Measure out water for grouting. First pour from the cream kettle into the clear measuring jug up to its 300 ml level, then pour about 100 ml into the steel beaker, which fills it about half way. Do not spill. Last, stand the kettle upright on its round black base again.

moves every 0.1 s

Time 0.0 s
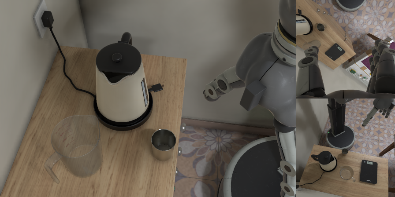C555 R541609315500600500560500420152t500408676i530590678m500590678r470590678e624510359

hold
R498502501500502501500
R494505504499506503500
R489508508498511506500
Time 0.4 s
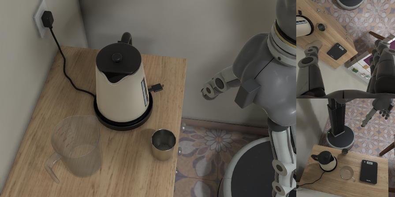C555 R539610316497600499554501416152t500408676i530590678m500590678r470590678e624510360

R485512511497516509500
R481515514495520511500
R478517516494522513500
R477517517492524513500
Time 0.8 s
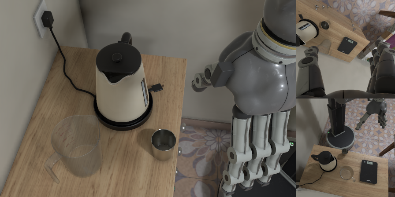C555 R530617322479598496525501403152t500408676i530590678m500590678r470590678e626509361

R477517518490524513500
R478517519489524513500
R480518521488524512500
R482519523487524512500
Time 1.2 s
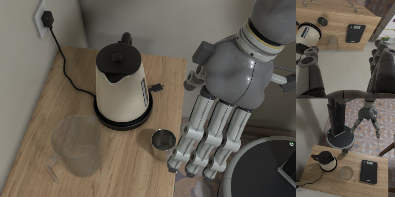C555 R520625331460591491489485402152t500408676i530590678m500590678r470590678e627509363

R484520527486523511500
R489518524488518509500
R494513518492512506500
R498510513494508503500
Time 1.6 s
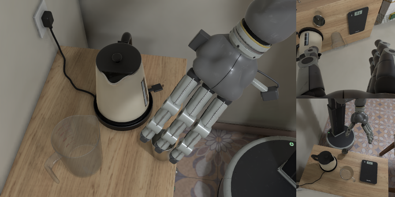C555 R515632340448584488468468411152t500408676i530590678m500590678r470590678e625509364

R499509511494507503500
R498509512495507503500
R497509513495506502500
R498509512495506502500
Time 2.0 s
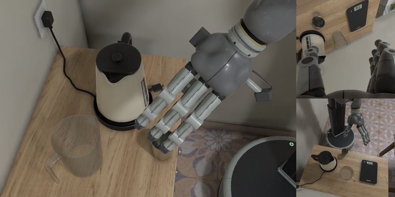C555 R514636345443581487460459418152t500408676i530590678m500590678r470590678e623510367

R500508511496506502500
R501506508496504501500
R502506507496503501500
R501507509496504501500
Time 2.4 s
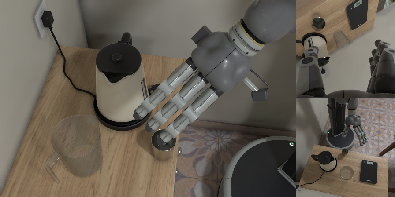C555 R515639349441580486456454423152t500408676i530590678m500590678r470590678e620510373

R501507509497504501500
R501507508497503501500
R501506507496503501500
R501506508496504501500
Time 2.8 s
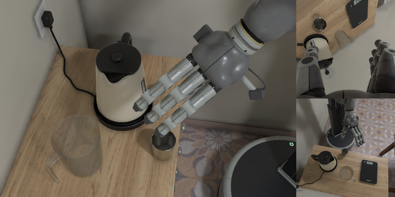C555 R515642353439578485452449429152t500408676i530590678m500590678r470590678e617511379

R501507508497504501500
R501507508497504501500
R501509513494506501500
R500513520490508502500
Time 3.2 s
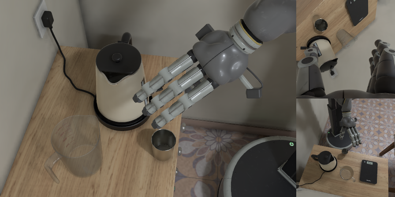C555 R515646357437576485447443437152t500408676i530590678m500590678r470590678e615513386

R500515524489509503500e488511536
R499514525488510503500e489513533
R495515528484512505500e487519543
R490516536480515507500e486529560
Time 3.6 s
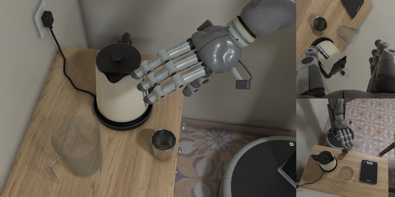C555 R513652370429568481442428461152t500408676i530590678m500590678r470590678e609519403

R491517537477516507500
R495518533476516506500
R500518526477516505500
R502518521477516505500e501544549
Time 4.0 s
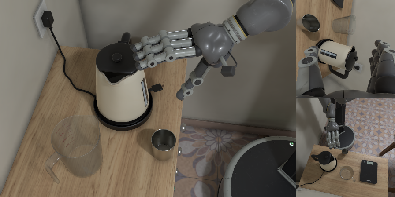C555 R511660383419554478444417505152t500408676i530590678m500590678r470590678e608538433

R502518517476516505500e495538533
R503518514476516504500e492534525
R505518511477516503500e489532519
R505518509477516503500e487532515
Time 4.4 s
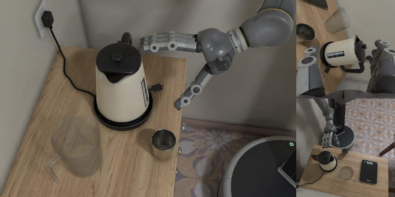C555 R513667389411542482455424547152t500408676i530590678m500590678r470590678e605553445

R503518508476516503500e486534513
R501518508476516504500e484536511
R499517509477516506500e485540512
R496517511478516507500e493550517
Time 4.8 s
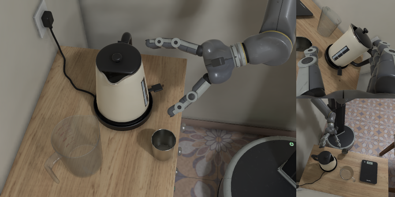C555 R513675394405530491476446580152t500408676i530590678m500590678r470590678e598569450

R491517513478516508500e495554515
R488517514478516510500e490553508
R488518509479515512500e484553501
R489519504479512513500e485556497
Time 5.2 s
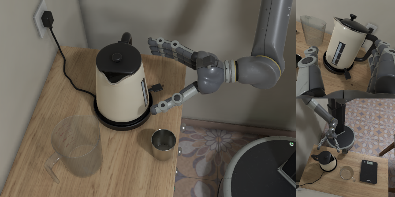C555 R508682399401514506502475597152t500408676i530590678m500590678r470590678e594592454

R492519500481510513500
R494516498484508512500e506559503
R496512498489505509500
R497507498493503505500
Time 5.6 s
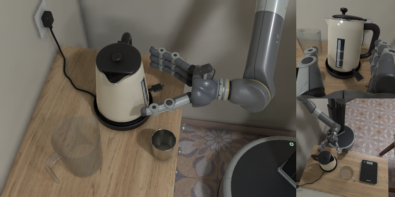C555 R505688398401501515515498599152t500408676i530590678m500590678r470590678e595616454

R499503499
R500501500499500501500
hold
hold
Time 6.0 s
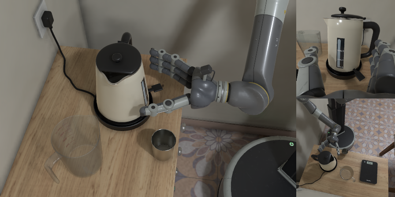C555 R505689398401500515515500599152t500408676i530590678m500590678r470590678e595619454

R494500500
R488500501
R481500503
R477501504
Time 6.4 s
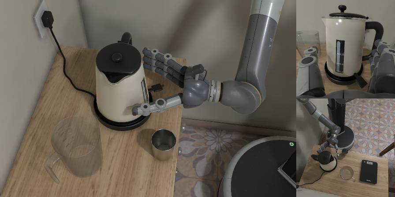C555 R498689399401500515515500599152t500408676i530590678m500590678r470590678e593618453

R475500503
R476500503
R478500503
R481499503
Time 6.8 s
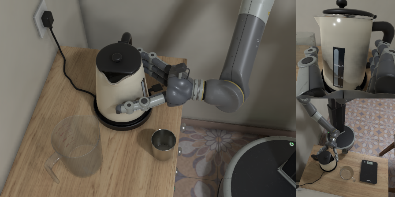C555 R488689401401500515515500599152t500408676i530590678m500590678r470590678e588617449

R485499502
R488500501
R490500502
R492500502
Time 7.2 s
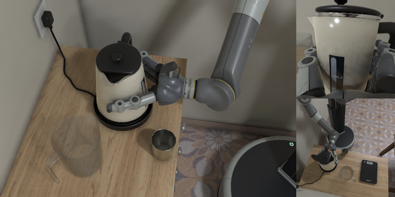C555 R482689402401500515515500599152t500407676i530590678m500590678r470590678e586616447

R496500501
R499500500
hold
hold
Ri500495500m500495500r500495500
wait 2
Ri500496499m500496499r500496499
Ri500496500m500496500r500496500
Ri500495500m500496500r500496500
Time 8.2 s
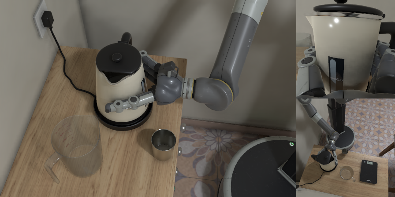C555 R482689402401500515515500599152t500407676i530581678m500582678r470582678e585615447

Ri500495500m500495500r500495500
Ri500495500m500495500r500495500
Ri500495500m500495500r500495500
Ri500495500m500496500r500496500
Ri500496500m500496500r500501500
Ri500495500m500496500r500501500
Ri500495500m500495500
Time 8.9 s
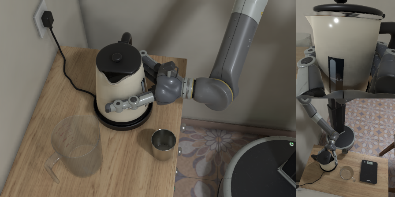C555 R482689402401500515515500599143t500407676i530573678m500573678r470577678e585615447

Ri500495500m500495500
Ri500495500m500501500
Ri500495500m500501500
Rt500502501i500499500m500499500
Rt500510504i500496501m500493501r500495501
Rt500520507i500491501m500489501r500490502
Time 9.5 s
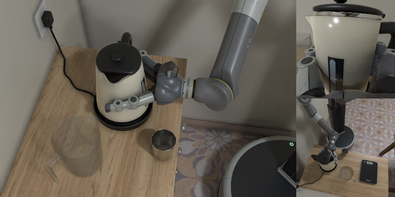C555 R482689402401500515515500599139t500409677i530568678m500572678r470576678e585615447

Rt500526508i500486501m500486501r500487502
Ri500486501m500485501r500487502
Rt500519505i500484501m500484501r500486502
Rt500517505m500483502r500485502
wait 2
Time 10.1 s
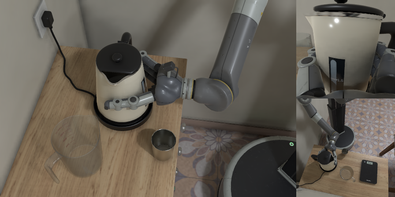C555 R482689402401500516516500599133t500415679i530568678m500571678r470575678e585616447

R500494500
R500487500
R499477499501499500500
R498470498504499500500e498473501
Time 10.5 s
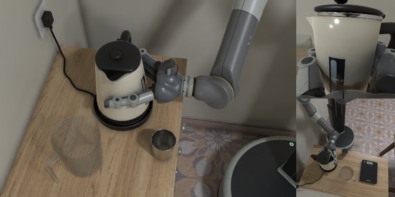C555 R482685402401501515515500599133t500415679i530568678m500571678r470575678e586612448

R496471497508500500500t500516504i500484501e493472496
R492477495511500499500e490479493
R490481493514500498500e489480490
R490483494515500498500
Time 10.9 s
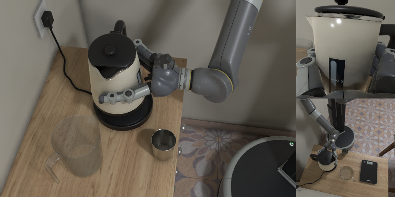C555 R478676400401500515515485598131t500415678i530567678m500570679r470572679e582602445

R490482493515500498500t500516505i500484501r500491502
R490481494516501498500m500487501r500494501
R491482493516500497500
R491482494515500497500
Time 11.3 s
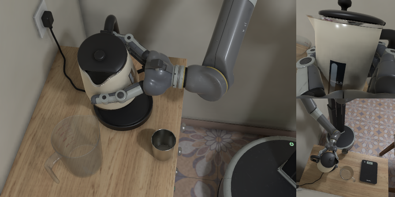C555 R474670397401500515514462591132t500414677i530568678m500569679r470570679e577594440

R490482494515500497500
R490483493516501497500
R490484493516501498500
R491486493516500498500
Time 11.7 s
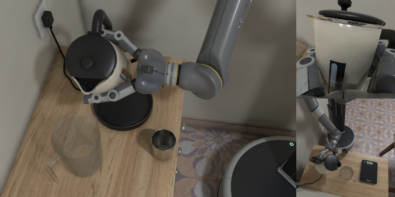C555 R469663394401499516513442580132t500413677i530567678m500568679r470570679e573586433

R491488494516500497500
R491491494516500497500
R491495493516500497500
R491500494515501497500
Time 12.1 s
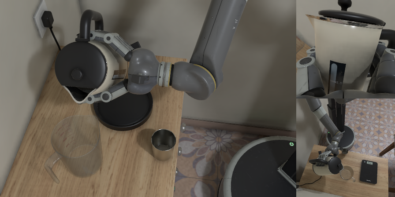C555 R464661391401499515510424565132t500413677i530567678m500568679r470570680e569580425

R493504495512500498500
R495507496510500498500
R497508497508500499500
R498506498506500499500
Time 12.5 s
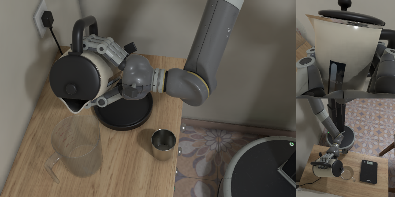C555 R461665389401499515509416553132t500413677i530567679m500568679r470570680e565583420

R500503499
R501499500
R501496500502500499500
R501496500
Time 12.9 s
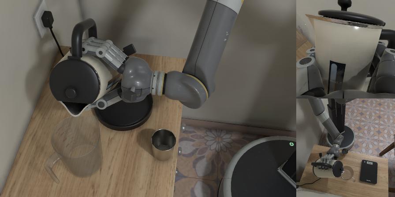C555 R461666389401499515509415552132t500413677i530567679m500568679r470569680e564584420

R501496499503500499500
R501490498506501500500
R500486497508502500500
R500497497510501499500
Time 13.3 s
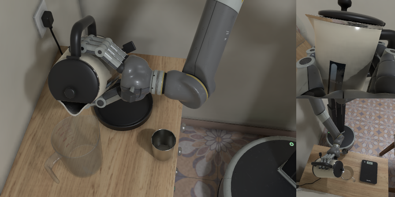C555 R461664389401498517509412547132t500412677i530567679m500568679r470569680e564582418

R500510497511500499500
R500509498510500498500
R500500497510500498500t500526505i500484500m500486500r500490500
R501491496510500499500
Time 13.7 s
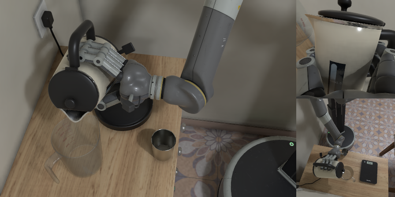C555 R460667388401498516508406535132t500412677i530566679m500567679r470569680e562584415

R502490496510500498500
R501492497508500498500t500528505i500483500m500485500r500490500
Rt500529505i500483500m500484500r500489500
R501495500504500499500
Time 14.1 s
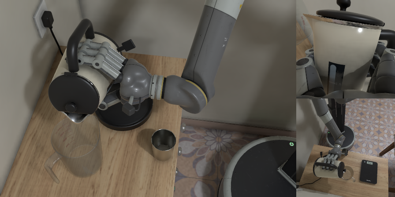C555 R460665386401498516506404526129t500413675i530565678m500565679r470566679e561581413

R501495499t500530505i500482500m500484500r500488500
R500494499504500500500
R501495499t500531505i500481500m500483500r500488500
R501495499504500499500
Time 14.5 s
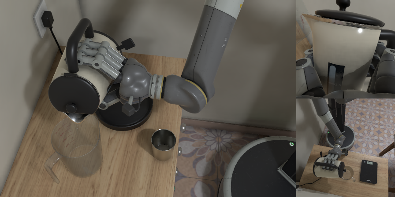C555 R460664386401497516507403523128t500413674i530563678m500564678r470565679e561581412

R501495499504500499500
R500495498504500499500t500533505i500481499m500483499r500488500
R501495498504500499500
R501495499504500499500
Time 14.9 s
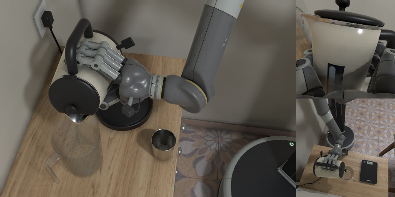C555 R460664385401497516506402520127t500413673i530562678m500563678r470564679e561579411

R501495499504500499500t500534506i500481500m500482500r500487500
R501495499
R501495499504500499500
hold
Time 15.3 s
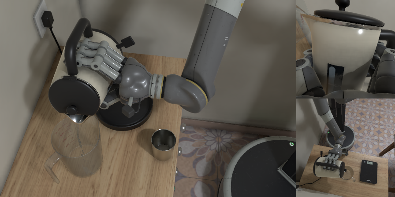C555 R460663385401497516505402517127t500412673i530562678m500563678r470564679e561578410

R501496499
R501497499503500499500
hold
R501496500
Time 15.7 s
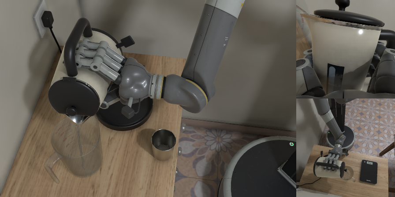C555 R460663385401497516505401516127t500412673i530562678m500563678r470564679e561578410

hold
R501496500503500499500
R501496499
R501496499503500499500
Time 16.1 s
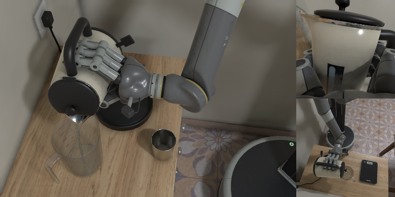C555 R460662385401498516505401515127t500412673i530562678m500563678r470564679e561577409

R501496499
R501496499503500499500
hold
R501496499503500500500
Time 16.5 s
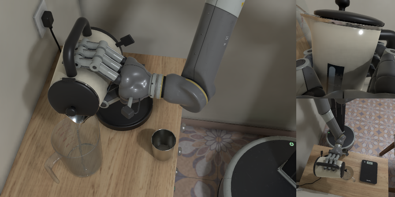C555 R460662384401498516504401513127t500412673i530562678m500563678r470564679e561577409

hold
R501496500503500499500
R501496499
hold
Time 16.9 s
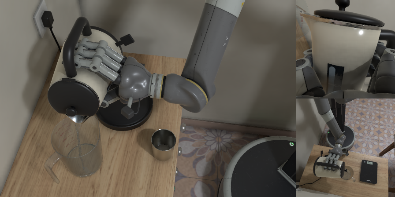C555 R460662384401497516504401512127t500412673i530562678m500563678r470564679e561577409

R501496499503500499500
hold
hold
R501497499
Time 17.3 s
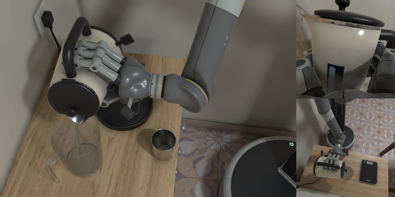C555 R460661384401498516504401511127t500412673i530562678m500563678r470564679e561576408

R501496499503500499500
R501496499
R501496499503500500500
hold
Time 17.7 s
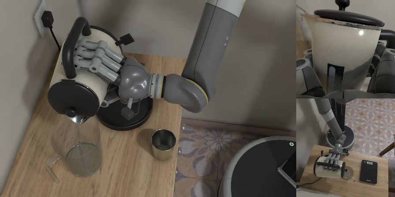C555 R460661384401497516504401509127t500412673i530562678m500563678r470564679e561576408

R501497500503500499500
R501496500
hold
hold
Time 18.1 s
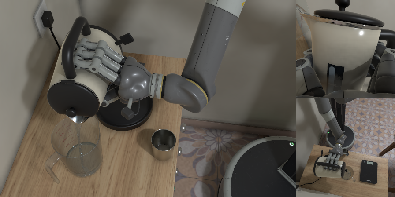C555 R460661384401497516504400508127t500412673i530562678m500563678r470564679e561576407

hold
hold
hold
R502497500
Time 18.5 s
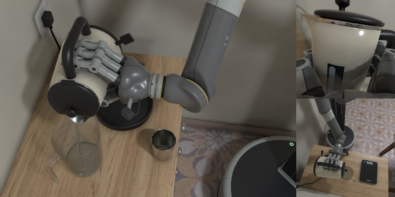C555 R460661384401497516504400508127t500412673i530562678m500563678r470564679e561576407

hold
R501496500
hold
R501497499
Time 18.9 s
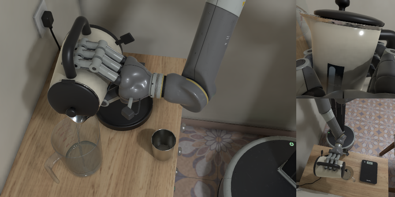C555 R460660384401497516504400508127t500412673i530562678m500563678r470564679e561575408

hold
hold
hold
hold
